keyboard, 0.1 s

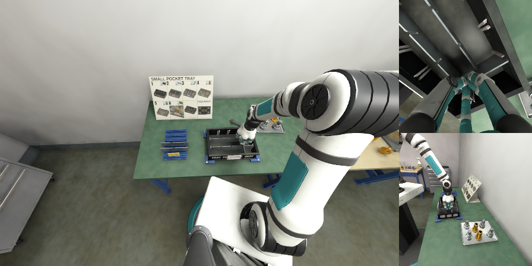R 263 727 403, -2 100 0, 100 2 5, 2, tips 0 -2 145, 10 -2 148, 6 11 146, -6 11 146, -10 -2 148. Base. Camera 799, 0 85 53, 100 0 0

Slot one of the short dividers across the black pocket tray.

> f5 z14
